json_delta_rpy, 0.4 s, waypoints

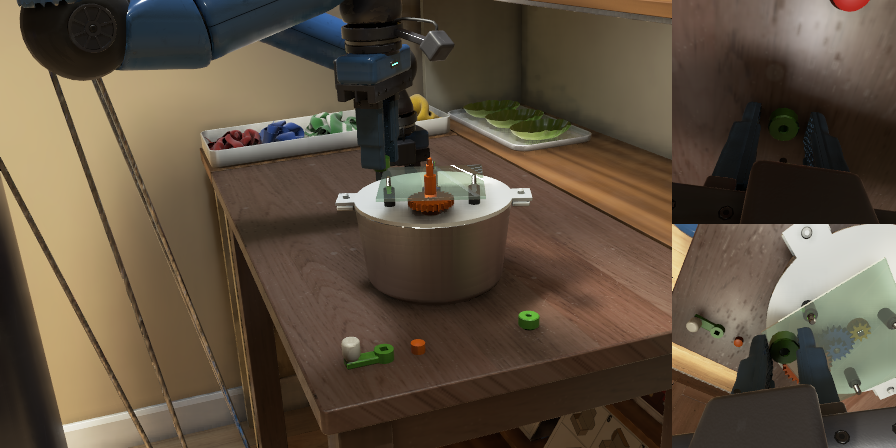R 383 -121 194, 0 0 -100, 71 70 0, 23. L 498 167 19, 0 0 -100, -100 -2 0, 37. Base. Camera 129 -961 447, 21 91 -36, 96 -25 -8

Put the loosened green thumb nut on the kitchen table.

{"right": {"position": {"x": -18.8, "y": -25.5, "z": -9.7}, "rotation": {"roll": -0.3, "pitch": 0.1, "yaw": -52.5}, "grip": 0.14}, "left": {"position": {"x": 0.8, "y": -1.7, "z": 24.8}, "rotation": {"roll": 0.0, "pitch": 0.0, "yaw": -1.3}, "grip": 0.69}, "base": {"forward": 0.1, "left": 0.2, "turn_left": 0.0}}
